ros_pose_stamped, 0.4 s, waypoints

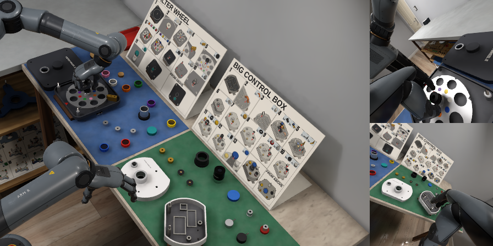R 465 -317 1073, 0 0 -100, 100 0 0, 96, tips 17 -13 122, 29 106 123, 6 107 125, -18 107 121. L 533 272 924, 1 0 -100, 100 -5 1, 21, tips 17 -20 124, 26 -72 125, 6 -43 73, -13 -40 66. Base. Camera 291 -1117 2180, 30 64 -71, 93 -35 8
right_pose: {position: {x: 0.4648, y: -0.3174, z: 1.0730}, orientation: {x: -0.707, y: -0.707, z: 0.000, w: 0.000}}
right_gripper: {position: 0.0960}
right_thumb: {thumb_x: 0.0168, thumb_y: -0.0126, thumb_z: 0.1220}
right_index: {index_x: 0.0291, index_y: 0.1060, index_z: 0.1235}
right_middle: {middle_x: 0.0056, middle_y: 0.1069, middle_z: 0.1246}
right_ring: {ring_x: -0.0180, ring_y: 0.1068, ring_z: 0.1211}
left_pose: {position: {x: 0.5327, y: 0.2723, z: 0.9239}, orientation: {x: 0.724, y: 0.690, z: 0.003, w: 0.001}}
left_gripper: {position: 0.0208}
left_thumb: {thumb_x: 0.0166, thumb_y: -0.0203, thumb_z: 0.1237}
left_index: {index_x: 0.0258, index_y: -0.0716, index_z: 0.1251}
left_middle: {middle_x: 0.0056, middle_y: -0.0435, middle_z: 0.0735}
left_ring: {ring_x: -0.0131, ring_y: -0.0399, ring_z: 0.0655}
base: {forward: 0.0000, left: 0.0000, turn_left: 0.000}

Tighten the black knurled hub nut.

right_pose: {position: {x: 0.4649, y: -0.3171, z: 1.0731}, orientation: {x: -0.707, y: -0.707, z: 0.000, w: 0.000}}
left_pose: {position: {x: 0.5351, y: 0.2717, z: 0.9233}, orientation: {x: 0.535, y: 0.845, z: 0.004, w: -0.001}}
left_gripper: {position: 0.0211}
left_thumb: {thumb_x: 0.0165, thumb_y: -0.0202, thumb_z: 0.1237}
left_index: {index_x: 0.0262, index_y: -0.0716, index_z: 0.1251}
left_middle: {middle_x: 0.0056, middle_y: -0.0436, middle_z: 0.0738}
left_ring: {ring_x: -0.0133, ring_y: -0.0399, ring_z: 0.0660}
base: {forward: -0.0002, left: 0.0000, turn_left: 0.000}
